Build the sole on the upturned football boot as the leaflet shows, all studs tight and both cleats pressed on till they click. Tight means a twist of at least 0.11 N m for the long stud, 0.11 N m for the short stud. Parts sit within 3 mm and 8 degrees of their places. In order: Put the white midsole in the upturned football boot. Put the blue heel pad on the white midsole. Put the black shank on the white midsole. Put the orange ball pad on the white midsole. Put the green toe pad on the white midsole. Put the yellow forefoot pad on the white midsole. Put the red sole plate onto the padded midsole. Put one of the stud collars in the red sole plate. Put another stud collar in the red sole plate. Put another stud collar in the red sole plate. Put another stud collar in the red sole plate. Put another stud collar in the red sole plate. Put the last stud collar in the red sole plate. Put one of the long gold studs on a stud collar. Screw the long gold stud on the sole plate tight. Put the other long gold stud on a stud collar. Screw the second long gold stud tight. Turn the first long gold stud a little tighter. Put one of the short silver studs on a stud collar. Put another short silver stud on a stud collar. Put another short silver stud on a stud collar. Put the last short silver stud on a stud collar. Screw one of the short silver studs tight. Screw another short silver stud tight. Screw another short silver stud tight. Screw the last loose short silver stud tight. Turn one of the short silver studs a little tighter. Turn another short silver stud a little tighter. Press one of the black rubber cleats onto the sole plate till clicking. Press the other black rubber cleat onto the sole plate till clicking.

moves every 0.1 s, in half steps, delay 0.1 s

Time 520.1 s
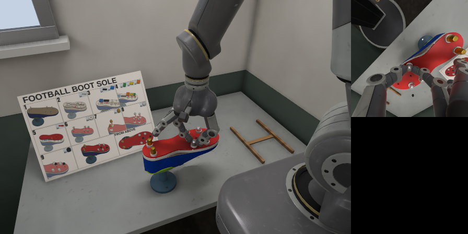C537 R514617378500600500411500546010t500482675i530611667m500515677r470612667e547469328

R500500500500590500500i500492505
R500500500500600500500i500492505r500495503
R501500501500602500500i500493504r500501499
R503502500500602500500
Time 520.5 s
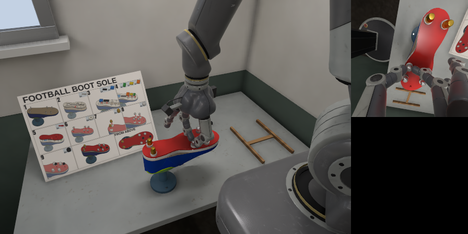C537 R514617378500600500454500589010t500482675i530601673m500515677r470605672e544469326

R501502499500600500500r500500499
R501500499500600500500r500497502
R501500499500602500500r500495503
R501502499500602500500i500499500r500495503
